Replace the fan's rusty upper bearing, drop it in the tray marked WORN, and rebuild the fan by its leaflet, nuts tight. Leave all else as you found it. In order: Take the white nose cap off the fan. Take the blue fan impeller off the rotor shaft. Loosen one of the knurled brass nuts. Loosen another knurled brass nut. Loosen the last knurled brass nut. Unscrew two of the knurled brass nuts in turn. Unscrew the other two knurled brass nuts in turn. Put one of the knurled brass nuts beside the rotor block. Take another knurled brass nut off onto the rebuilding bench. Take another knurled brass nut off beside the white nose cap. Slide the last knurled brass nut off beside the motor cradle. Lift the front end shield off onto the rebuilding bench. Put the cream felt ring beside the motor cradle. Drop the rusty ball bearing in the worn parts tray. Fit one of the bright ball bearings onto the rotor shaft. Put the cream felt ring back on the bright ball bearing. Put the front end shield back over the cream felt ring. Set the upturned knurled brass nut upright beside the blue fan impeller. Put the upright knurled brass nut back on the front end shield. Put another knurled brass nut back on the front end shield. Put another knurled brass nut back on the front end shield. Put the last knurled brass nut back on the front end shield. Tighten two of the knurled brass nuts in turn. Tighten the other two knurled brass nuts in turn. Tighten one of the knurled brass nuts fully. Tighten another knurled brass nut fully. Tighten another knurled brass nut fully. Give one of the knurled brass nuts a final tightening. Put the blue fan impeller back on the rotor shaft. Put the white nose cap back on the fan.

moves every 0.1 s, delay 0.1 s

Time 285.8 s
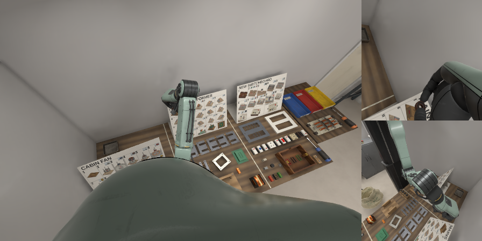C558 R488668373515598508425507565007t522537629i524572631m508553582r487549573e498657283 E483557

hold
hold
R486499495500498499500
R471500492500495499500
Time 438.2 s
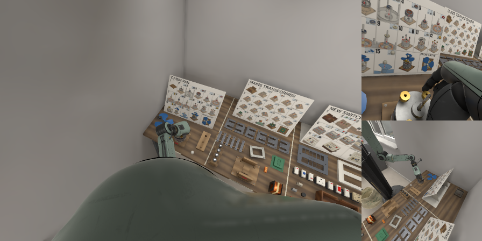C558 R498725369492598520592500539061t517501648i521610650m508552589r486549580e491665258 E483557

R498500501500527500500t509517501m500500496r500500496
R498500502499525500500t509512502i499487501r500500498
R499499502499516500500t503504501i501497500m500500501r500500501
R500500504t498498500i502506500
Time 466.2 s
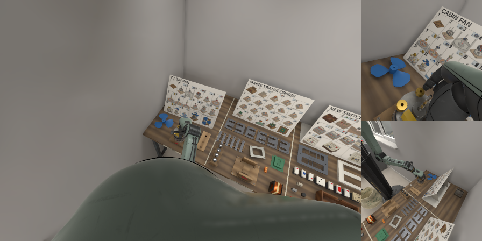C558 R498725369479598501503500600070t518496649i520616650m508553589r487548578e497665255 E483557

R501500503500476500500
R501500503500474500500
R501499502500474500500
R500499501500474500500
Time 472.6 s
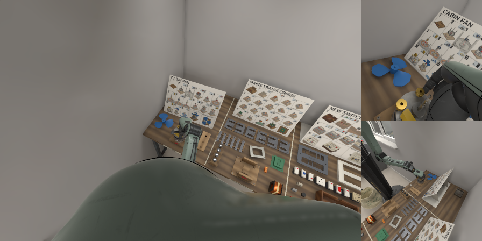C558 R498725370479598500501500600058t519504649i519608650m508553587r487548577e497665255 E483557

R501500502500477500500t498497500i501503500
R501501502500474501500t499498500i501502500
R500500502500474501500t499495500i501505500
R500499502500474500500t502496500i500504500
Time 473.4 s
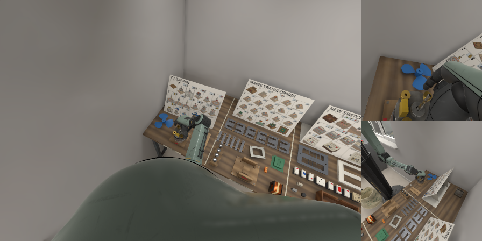C558 R498725370482598489446500584072t517494649i520618650m508553590r487549580e503661271 E483557

hold
hold
R499501500499501500500i499498500
R499501499499504500500t500504500i499494500
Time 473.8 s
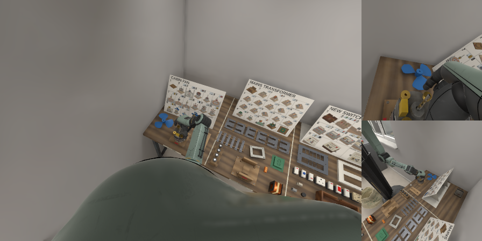C558 R498725370483598489446500584071t519495649i520617650m508553590r487549580e503661272 E483557

R500500499500512500500t500508500i500491500
R500500499501521500500t500510500i500490500
R499500498501525500500t500510500i500495500
R499499498500525500500t503502501i499497501
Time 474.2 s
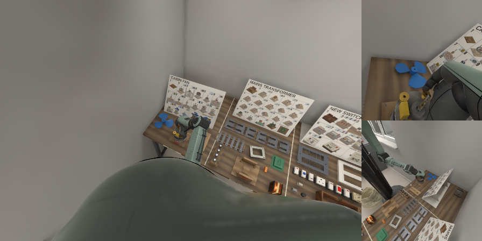C558 R498725370481598492462500592062t517500649i520610650m508553590r487549580e501663266 E483557

R499499498500526500500t507507502i500490501m500500497r500500497
R500500499501525500500t505508501
R499501499501515500500t499503500i501497500m500500499r500500499
R499500499500503499500t494497498i500504499m500500502r500500502
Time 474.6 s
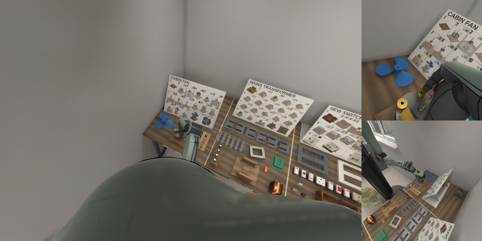C558 R498725370479598500499500600059t521503650i520608650m508553587r487549577e497665255 E483557

R501500500500490499500t495494499i500505499
R501500501500480500500t497495499i500504499
R501500502500475500500t499497500i501503500
R501500502500474500500t499496500i501504500
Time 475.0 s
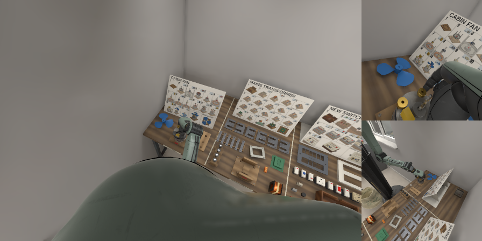C558 R497725370479598498488500599065t516499648i519613649m508553589r487549579e498664258 E483557

R500500502500474501500t500495500i500505500
R500499502500476501500t504503501i499494501
R500499501499486500500t504509501i499491501
R501500500499497500500t503512501i499489501
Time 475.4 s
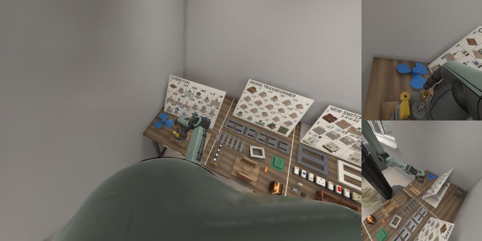C558 R498725370482598491451499587071t516495648i520617649m508553589r487549579e503662269 E483557

R500500499500510500500t501510500i500495500
R500500498500521500500t500499500i500501500
R499500498500525500500t503501500i500496500
R499500498500526500500t507507501i499488501m500500497r500500497
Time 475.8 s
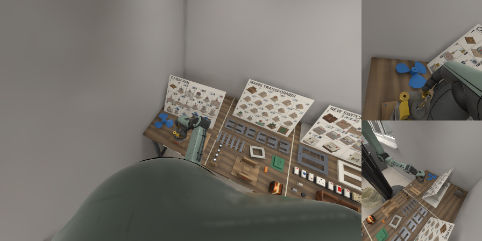C558 R498725370481598492461500592060t515503648i520610650m508553589r487549579e501663266 E483557

R499500498500527500500t508516502i500482501m500500496r500500496
R499500499501525500500t506513502i500486501m500500498r500500498
R499500499501515500500t499503500i501497500m500500501r500500501
R499500499500503499500t494495499i501505500m500500503r500500503
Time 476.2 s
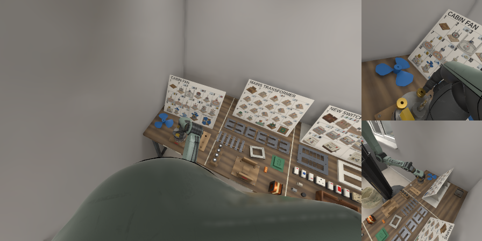C558 R498725370479598500498500600057t521504649i519607650m508553586r487549576e497665256 E483557

R500500500500490499500i501506500
R501500501500480500500t496494499
R501500502500476500500i501502500
R500500502500474500500t499496500i500503500
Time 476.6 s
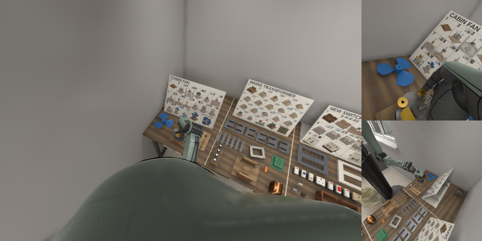C558 R498725370480598498487500599065t516499648i520613650m508553589r487549579e498664258 E483557

R500500501500474501500t499495500i500505500
R500499501499476501500t504503501i499498500m500500501r500500501
R500499501499486500500t505509501i500493500
R501500501500498500500t504512500i499489500
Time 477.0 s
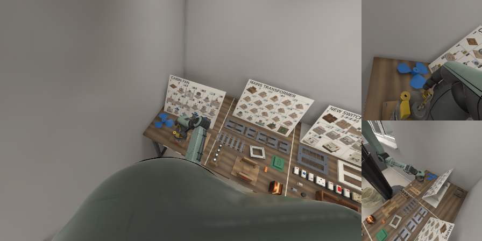C558 R498726370482598490451499587072t515494648i520616650m508553589r487549579e503662270 E483557

R500500499500511500500t502510500i500491500
R500499498500520500500t501497500i500496500
R499499498500525500500t503502501i500497500m500500499r500500499
R500500498500527500500t507508501i499491500m500500497r500500497
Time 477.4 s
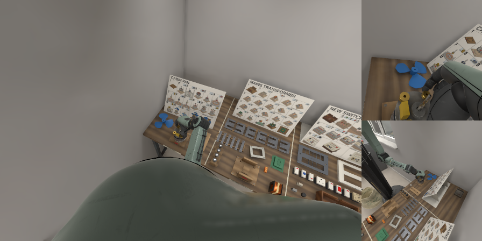C558 R498725370481598492461500592060t515502648i521609650m508553590r486549580e501663266 E483557

R500500498500527500500t506518501i499485501m500500496r500500496
R500500499501525500500t504514501i499487501m500500498r500500498
R501500499501515499500t499502500i500496500m500500501r500500501
R501500499500503499500t495492499i501503499m500500503r500500503
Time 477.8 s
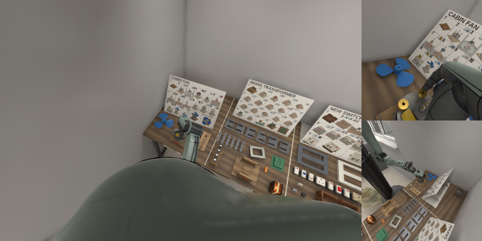C558 R497725370478598500499500600055t522506649i520608650m508553586r487549576e497665256 E483557

R501501500500490500500t495491499i501504499
R501500501500480500500t496493499i500504500
R501500502500475500500t498496500
R500500502500474500500t499496500i500504501
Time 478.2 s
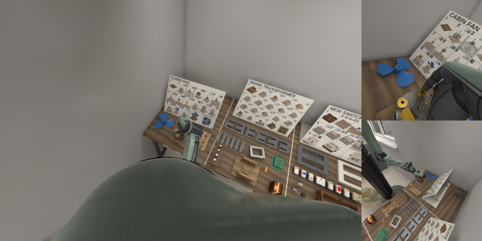C558 R498725370479598498487500599066t517498648i521612649m508553589r486549579e498664258 E483557

R500499501500474500500t500496500
R500499501500476500500t504503500i499496500
R500500501499486500500t504508501i499490500
R500500500499498500500t503511501i499489500
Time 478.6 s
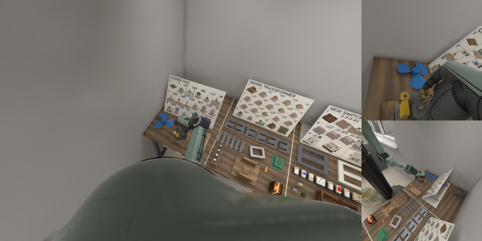C558 R498725370482598491451499587071t517494648i521615650m508553589r486549579e503662269 E483557

R500500499500510501500t501511500i500496500
R500500498500520500500t500500499i500501500
R500499498500525500500t502502500i499495500
R499499498500527500500t507507502i499487501m500500497r500500497
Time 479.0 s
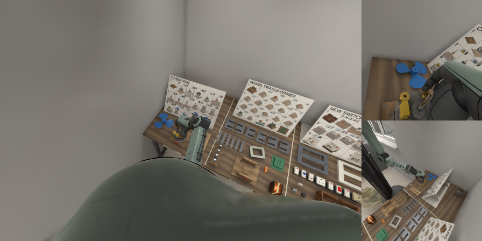C558 R498726370481598492461500592061t515502648i521610650m508553589r486549579e501663266 E483557

R499500499500527500500t507515502i499481500m500500496r500500496
R500500499501525500500t505513502i500485501m500500498r500500498
R500500498501515499500t499503500i500497500m500500501r500500501
R500501498500504499500t494495499i501505500m500500503r500500503
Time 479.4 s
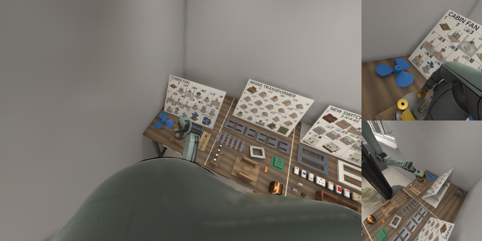C558 R498725370479598500498500600057t521504649i520607650m508553586r487549576e497665256 E483557

R501501499500491500500t495493498i501506499
R501500501500480500500t497494499i501504500
R501500502500475500500t499496499i501503500
R501500502500474500500t499495499i500503500
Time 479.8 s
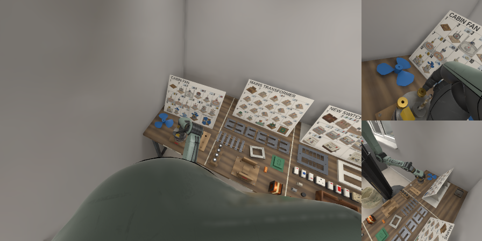C558 R497725370480598498488500599065t516499648i521613649m508553589r486549579e498664258 E483557

R500499502500474500500t500495500i499504500
R500499501499476500500t503505501i498496500m500500501r500500501
R500500501499486501500t504510501i499493500
R500500500500497501500t503514501i499489500
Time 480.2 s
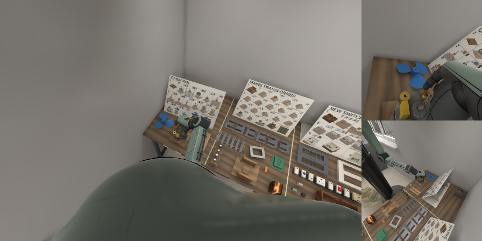C558 R498725370482598490451500587071t516494648i520616650m508553589r486549579e502662269 E483557

R500499499500510500500t501506500i500494500
R500499498500521500500t501501500i500498500
R499499498500525500500t503506501i500494501m500500499r500500499
R499500498500526500500t507512501i499487501m500500496r500500496
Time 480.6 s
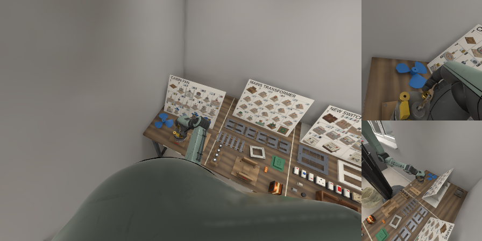C558 R498725370481598492461500592060t515502648i521610649m508553590r486549580e501663266 E483557

R499500498500527500500t510519502i499480501
R498501498500526500500t510514502i500486501m500500498r500500498
R496501498500516500500t504504501i501499500m500500502r500500502
Rt498495499i502512499m500500503r500500503
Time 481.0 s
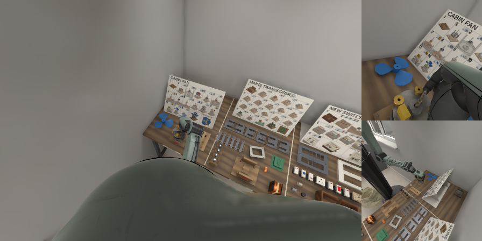C558 R498725370479598499498500600052t514505649i519600651m508553586r486549576e496665256 E483557

Rt496494499
R498501502t497494499i501508499
Ri501503500
Rt501496500i500504500
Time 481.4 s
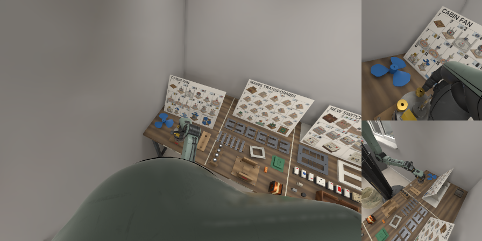C558 R497726369479598500503500600063t512500648i521612650m508553589r486549579e497665254 E483557

Rt504495500i499505500
Rt506497501
Rt505499501r500500501
R501499500t503501501i499499501
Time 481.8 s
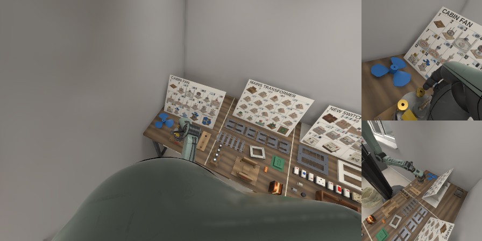C558 R497725370479598501503500600071t515495648i520617649m508553589r486549579e497665255 E483557

R501491500t502501500
R500483500500499499500t502502500i500496500
R502486501501496498500t501505500i500496500
R504494502501493497500t501506500i500496500
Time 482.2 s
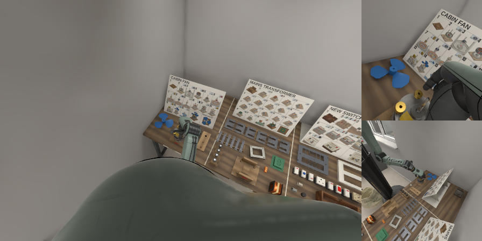C558 R498722370480598501502500600069t519496648i519616650m508553589r486549580e497665255 E483557

R505498502502492497500t500506500i500495500
R505499502502492497500t500506500i500494500
R505499502502491497500t500505500i500492500
R506499502501491497500t500506500i500491500
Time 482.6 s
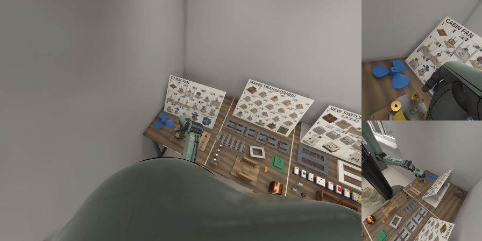C558 R500720370484599501491497600059t519503649i520609650m508553589r486549580e497665256 E483557

R506499502501492497500t500508500i500489500
R505498502502492496500t500510500i500490500
R505498502502492496500t500511500i500490500
R505499502502491496500t500511500i500495500
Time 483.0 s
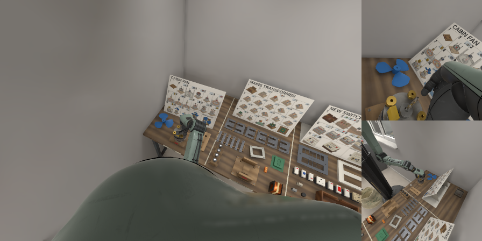C558 R502719371489599502477496597044t520512649i520597650m508553589r486549580e499664259 E483557

R505499502502491497500t500510500i500495500
R505499502501492497500t500510500i500494500
R505499501501492496500t500509500i500491500
R505500501502492497500t500508500i500489500
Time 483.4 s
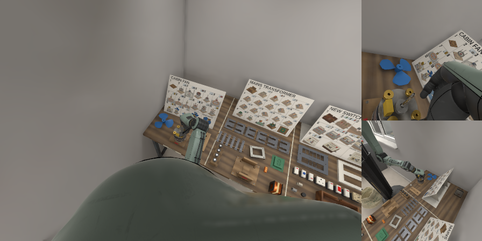C558 R505719372494600503464495593028t519525649i520590650m508553589r486549580e500664261 E483557

R503503501501495498500t500501499i500496499r500500499
R502507501500498499500t500498500i500499500m500500501r500499500
R501506500t500501500i500498500
Rt500501500i500498500
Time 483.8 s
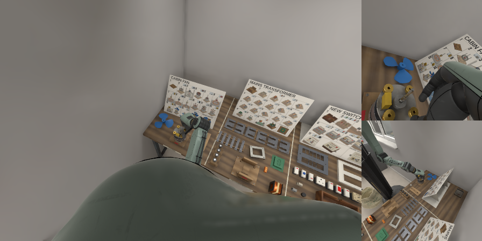C558 R507720373498600505457495590019t519530648i520582650m508553589r486549579e501663263 E483557

Rt501508499i501492498m500500498r500501498
R499500500t500501500i500498500m500499500r500501500
Rt500501500i500499500
Rt500504499i500495499m500500499r500500499
